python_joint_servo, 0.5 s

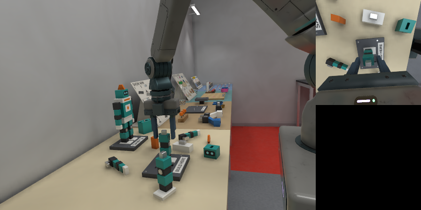R joints -21 35 -34 117 32 37 48, 503 -46 106, 0 0 -100, -99 -15 0, 50. Torso joints 466. Base. Camera 193 519 321, 49 -85 -17, -87 -48 -9
arm.servo_j([-0.368, 0.610, -0.585, 2.044, 0.554, 0.645, 0.832])
arm.gripper.move(0.050)
torso.move(0.466)
base.move(0.000, 0.000, 0.000)

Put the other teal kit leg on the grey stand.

arm.servo_j([-0.475, 0.453, -0.596, 2.082, 0.380, 0.720, 0.743])
arm.gripper.move(0.058)
